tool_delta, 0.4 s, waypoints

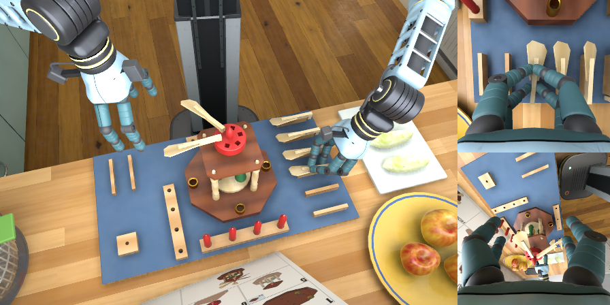R -164 495 366, 18 98 -1, 7 0 100, 99, tips 19 -58 131, 19 58 131, -19 58 131, -19 -58 131. L 199 692 376, -44 89 -11, -25 0 97, 0, tips 19 4 130, 19 -7 131, -19 -10 131, -19 10 131. Base. Camera 738, 0 86 51, 100 0 0

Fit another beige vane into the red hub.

R500500500500501500499t500500500i500499500m500500500r500501500 L509500482t500493497i500511495m500513494r500486494
